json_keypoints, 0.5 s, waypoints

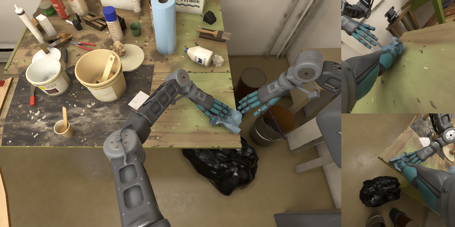R 477 -190 886, -3 -34 -94, 10 94 -34, 30, tips 56 104 74, 27 143 97, 4 153 102, -18 144 98. L 548 33 771, 1 -19 -98, 52 84 -16, 29, tips 56 -104 74, 26 -143 97, 4 -154 101, -18 -147 96. Base. Camera 145 215 1587, 46 -3 -89, -13 -99 -4
{"right": {"points": [481.3, -149.4, 999.0, 474.9, -213.1, 894.4, 479.7, -166.6, 877.6], "thumb": [55.8, 103.7, 74.3], "index": [27.0, 143.3, 96.9], "middle": [4.1, 153.3, 102.3], "ring": [-17.8, 144.4, 97.8]}, "left": {"points": [547.7, 55.5, 888.4, 561.1, 53.7, 766.6, 535.5, 12.1, 774.5], "thumb": [55.9, -103.8, 74.4], "index": [25.9, -142.7, 96.8], "middle": [4.5, -153.9, 101.3], "ring": [-18.3, -146.8, 95.6]}, "base": [0.0, 0.0, 0.000]}

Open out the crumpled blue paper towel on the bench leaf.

{"right": {"points": [481.3, -150.6, 961.3, 475.1, -214.1, 856.6, 479.9, -167.6, 839.9], "thumb": [55.6, 103.7, 74.3], "index": [27.0, 143.3, 97.0], "middle": [4.1, 153.5, 102.2], "ring": [-17.9, 144.5, 97.7]}, "left": {"points": [544.4, 51.1, 881.8, 556.1, 48.1, 761.2, 538.2, 18.8, 765.1], "thumb": [55.1, -103.7, 74.6], "index": [26.9, -139.8, 101.3], "middle": [5.4, -142.1, 113.1], "ring": [-18.3, -147.0, 95.6]}, "base": [-0.1, 0.1, 0.000]}
